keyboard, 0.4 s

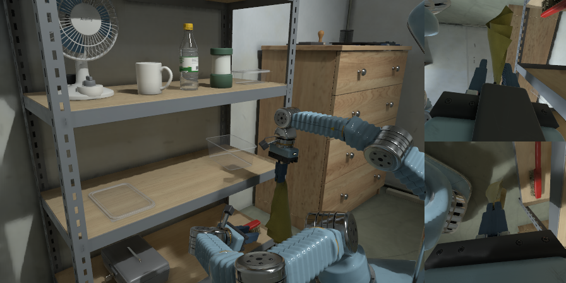R 243 450 1019, -7 100 -2, -58 -2 82, 2. L 128 594 894, 71 31 64, -64 -11 76, 32. Camera 942, 0 29 96, 100 0 0

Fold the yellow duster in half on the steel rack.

R> x2
